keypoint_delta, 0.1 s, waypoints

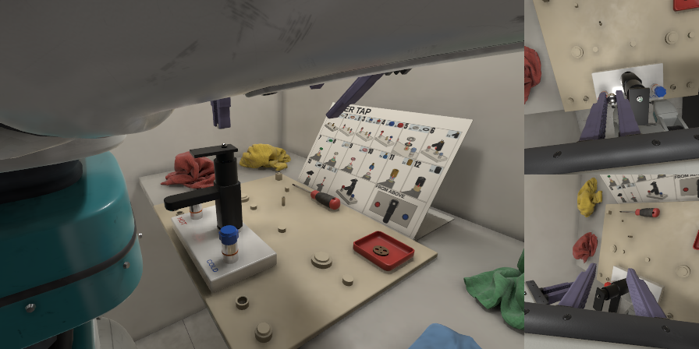R 114 52 508, -37 71 60, 38 71 -60, 56. L -89 107 594, 0 100 1, 53 1 -85, 17. Base. Camera 382, -1 36 93, 100 2 0

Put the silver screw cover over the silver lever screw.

R501499499500500500500500501 L511493461491501513509501485 B500500500
